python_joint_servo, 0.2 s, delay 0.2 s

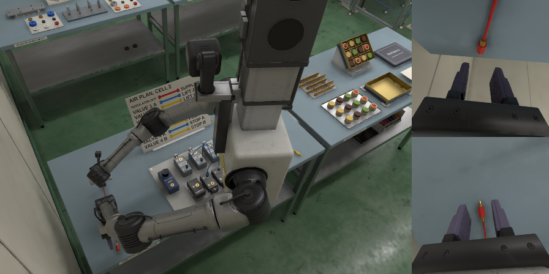R joints 51 17 -76 59 28 -89 -59, 601 -219 62, 16 -52 -84, -96 -29 0, 38. L joints 72 4 -123 62 83 -84 -7, 503 108 61, -15 52 -84, -96 -28 0, 38. Torso joints 535. Base. Camera 258 727 1422, -9 -65 -76, -99 9 4
right.servo_j([0.895, 0.302, -1.328, 1.038, 0.485, -1.548, -1.032])
right.gripper.move(0.038)
left.servo_j([1.249, 0.071, -2.141, 1.085, 1.442, -1.475, -0.129])
left.gripper.move(0.038)
torso.move(0.535)
base.move(0.000, 0.000, 0.000)

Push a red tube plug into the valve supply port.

right.servo_j([0.882, 0.258, -1.333, 0.937, 0.472, -1.484, -1.043])
right.gripper.move(0.030)
left.servo_j([1.202, 0.044, -2.142, 0.999, 1.427, -1.454, -0.164])
left.gripper.move(0.030)
